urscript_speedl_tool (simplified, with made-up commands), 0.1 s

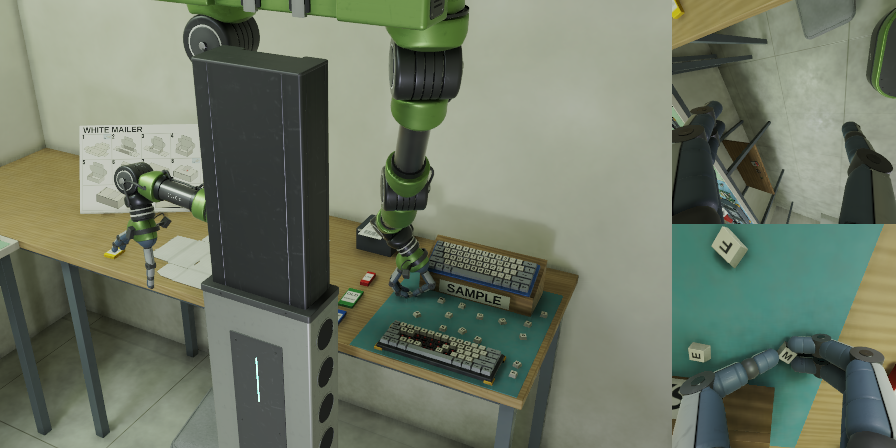R 206 1130 1718, 0 100 0, -97 0 23, 10, tips 0 -14 129, 12 12 131, -12 14 131. L -517 957 1604, -33 93 14, 67 33 -67, 126, tips 0 75 145, 12 -74 147, -12 -74 147. Base. Camera 1933, 0 47 89, 100 0 0

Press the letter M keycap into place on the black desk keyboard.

right: speedl(in_tool([0.000, -0.004, -0.023, 0.00, 0.00, 0.00]), a=5)
right: rq_move(255)
right: set_thumb([0.000, 0.000, 0.000])
right: set_index([0.000, 0.000, 0.000])
right: set_middle([0.000, 0.000, 0.000])
left: speedl(in_tool([0.000, 0.000, 0.000, 0.00, 0.00, 0.00]), a=5)
left: rq_move(0)
left: set_thumb([0.000, 0.000, 0.000])
left: set_index([0.000, 0.000, 0.000])
left: set_middle([0.000, 0.000, 0.000])
set_base([0.000, 0.000, 0.00])
